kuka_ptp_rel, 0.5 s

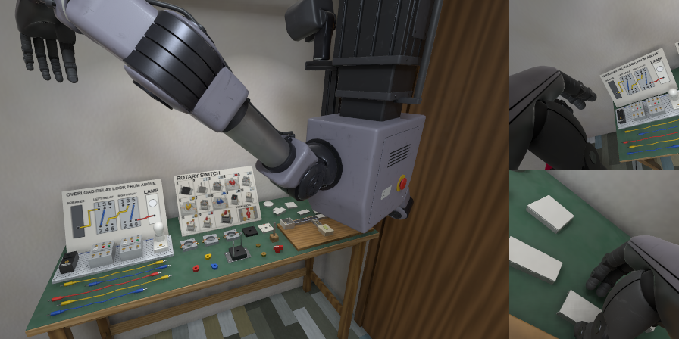R joints -12 32 100 11 -54 35, 425 -477 27, 0 0 -100, 92 -38 0, 39, tips 15 20 124, 23 74 125, 5 74 126, -11 40 66, -27 38 59. L joints 12 129 59 -45 86 156, 371 564 739, 0 0 -100, -100 0 0, 96, tips 15 12 123, 26 -105 124, 5 -106 125, -16 -106 122, -40 -102 103. Torso joints 697. Base. Camera -294 642 746, 70 -62 -35, -66 -75 1

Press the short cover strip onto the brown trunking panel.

R: PTP_REL {A1 0.27, A2 -1.13, A3 -1.57, A4 -0.68, A5 1.26, A6 -0.68}
R: GRIP(39.4)
